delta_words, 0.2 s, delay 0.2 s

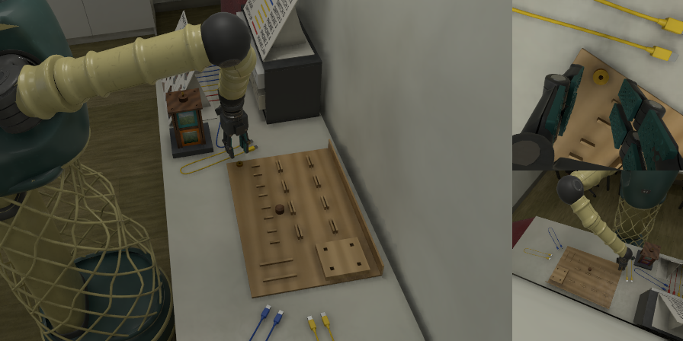R -119 1157 1308, 0 100 0, 89 0 45, 42. Base. Camera 2068, -3 70 72, 100 5 0

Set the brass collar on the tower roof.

R right 2 down 51 away 3
